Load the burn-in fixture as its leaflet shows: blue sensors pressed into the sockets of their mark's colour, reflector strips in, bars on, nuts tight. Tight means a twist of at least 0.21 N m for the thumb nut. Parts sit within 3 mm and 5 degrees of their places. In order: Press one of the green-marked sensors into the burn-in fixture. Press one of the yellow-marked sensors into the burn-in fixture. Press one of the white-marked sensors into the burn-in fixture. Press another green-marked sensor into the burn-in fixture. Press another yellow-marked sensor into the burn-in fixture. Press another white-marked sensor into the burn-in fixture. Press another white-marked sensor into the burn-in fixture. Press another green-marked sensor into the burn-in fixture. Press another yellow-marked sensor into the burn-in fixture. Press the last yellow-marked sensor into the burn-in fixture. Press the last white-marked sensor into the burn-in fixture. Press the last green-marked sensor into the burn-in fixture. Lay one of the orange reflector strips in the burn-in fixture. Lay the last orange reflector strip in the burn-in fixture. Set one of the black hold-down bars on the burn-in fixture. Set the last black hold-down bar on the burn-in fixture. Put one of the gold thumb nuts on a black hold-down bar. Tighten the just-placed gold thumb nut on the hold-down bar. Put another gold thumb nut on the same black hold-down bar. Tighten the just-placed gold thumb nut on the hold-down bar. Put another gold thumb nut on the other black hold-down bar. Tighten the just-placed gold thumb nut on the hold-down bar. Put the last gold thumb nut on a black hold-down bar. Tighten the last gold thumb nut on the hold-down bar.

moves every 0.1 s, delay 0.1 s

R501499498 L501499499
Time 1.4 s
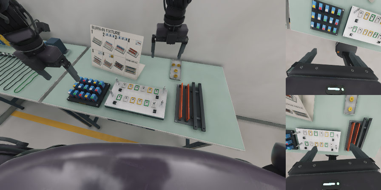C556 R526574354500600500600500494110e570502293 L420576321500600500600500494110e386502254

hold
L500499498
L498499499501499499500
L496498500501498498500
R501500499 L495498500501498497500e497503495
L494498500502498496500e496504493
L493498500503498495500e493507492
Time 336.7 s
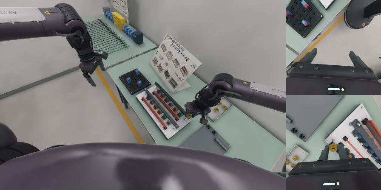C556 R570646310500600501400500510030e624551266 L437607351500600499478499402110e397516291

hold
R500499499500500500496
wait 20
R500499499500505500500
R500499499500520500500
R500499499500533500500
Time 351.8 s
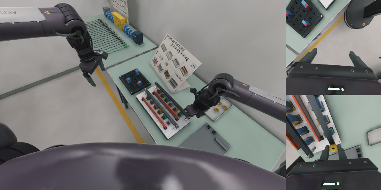C556 R571647309500600500598500521027e624563262 L437607351500600499478499402110e397516291

R500499499500519500500
hold
hold
R500499499500500500515
hold
hold
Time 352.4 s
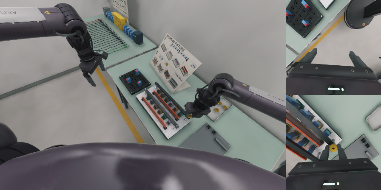C556 R571647309500600500599500490027e624564262 L437607351500600499478499402110e397516291

hold
hold
hold
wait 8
R500500499500496500500
R500500499500485500500
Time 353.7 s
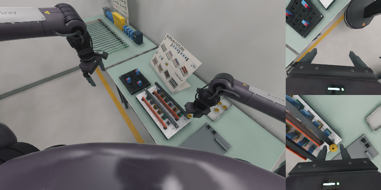C556 R571647309500600500600500491042e624563262 L437607351500600499478499402110e397516291

R499499499500474500500
R499499499501470500500
R500499499501470500500
R500500498500470500500
R500499499500470500500
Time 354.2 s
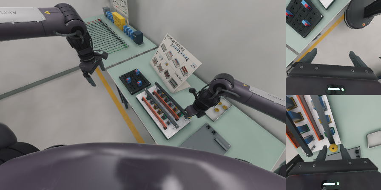C556 R571647309500600500592500540042e624563262 L437607351500600499478499402110e397516291

R500499499500470500500
R500499499500470499500
R500500500501470499500
R500499500501470500500
R500499499500471500500
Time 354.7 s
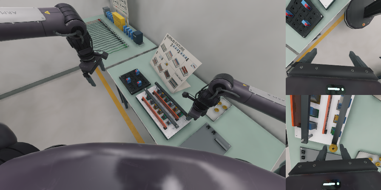C556 R571647310500600501555499584042e624563262 L437607351500600499478499402110e397516291

R500499499500470500500
R500500499500470500500
R500499499500470500500
R500499499500470500500
R500499498501470500500
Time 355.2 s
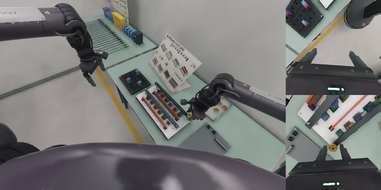C556 R571647310500600500500500600042e625563262 L437607351500600499478499402110e397516291

R500500498501470500500
R500500499500470500500
R500499499500470500500
R499499499500470500500
R499500499500470500500
